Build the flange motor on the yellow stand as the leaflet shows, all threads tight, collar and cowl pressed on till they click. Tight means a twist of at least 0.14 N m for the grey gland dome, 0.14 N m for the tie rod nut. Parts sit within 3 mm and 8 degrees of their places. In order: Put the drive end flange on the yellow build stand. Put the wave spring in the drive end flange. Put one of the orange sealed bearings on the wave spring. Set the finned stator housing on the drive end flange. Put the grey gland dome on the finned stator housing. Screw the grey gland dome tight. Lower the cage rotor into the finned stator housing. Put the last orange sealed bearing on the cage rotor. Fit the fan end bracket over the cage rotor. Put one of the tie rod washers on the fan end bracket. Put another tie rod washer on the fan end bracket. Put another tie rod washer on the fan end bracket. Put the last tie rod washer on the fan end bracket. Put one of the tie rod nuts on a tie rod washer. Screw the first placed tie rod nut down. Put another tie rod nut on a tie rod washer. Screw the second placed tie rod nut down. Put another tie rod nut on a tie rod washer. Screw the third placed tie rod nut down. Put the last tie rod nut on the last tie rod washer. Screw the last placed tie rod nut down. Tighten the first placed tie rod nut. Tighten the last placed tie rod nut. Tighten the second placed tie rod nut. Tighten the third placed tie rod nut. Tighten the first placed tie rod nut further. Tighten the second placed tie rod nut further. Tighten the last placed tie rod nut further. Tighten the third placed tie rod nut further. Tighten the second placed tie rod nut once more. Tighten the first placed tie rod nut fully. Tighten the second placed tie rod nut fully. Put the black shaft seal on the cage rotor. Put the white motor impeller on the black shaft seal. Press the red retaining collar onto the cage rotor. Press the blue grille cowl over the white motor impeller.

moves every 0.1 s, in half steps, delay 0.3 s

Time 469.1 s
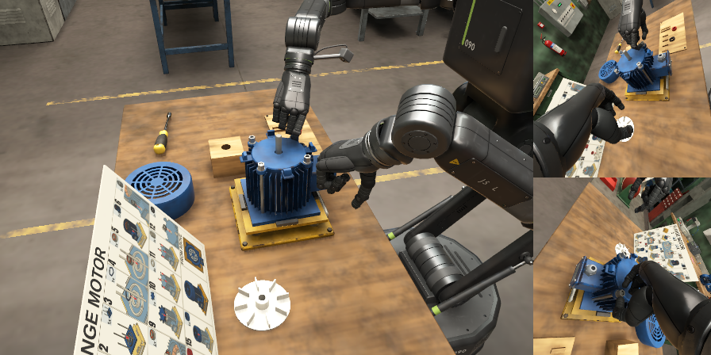C539 R514628443490599504494503400010t518529607i517565608m507543574r490540566l478539559e543577541 L532611376497600502572504431022t515479624i515428625m506456574r490460566l479461559e614601346

R501512502500504500500
R501510502500508500500
R502504503500508500500
R502498503500506500500
hold
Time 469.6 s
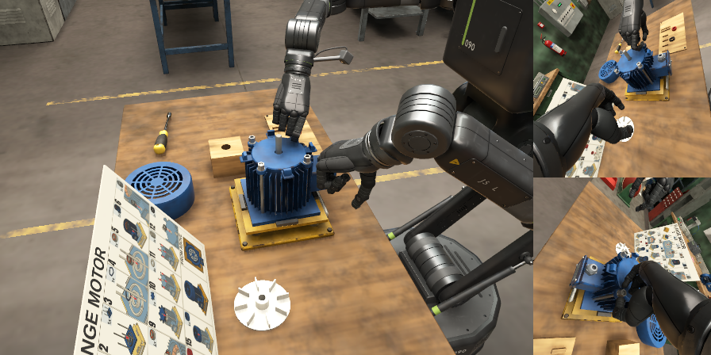C539 R514630443491599504492503400010t518529607i517565608m507543574r490540566l478539559e543577541 L532611376497600502572504431022t515479624i515428625m506456574r490460566l479461559e614601346

hold
R501498502
hold
hold
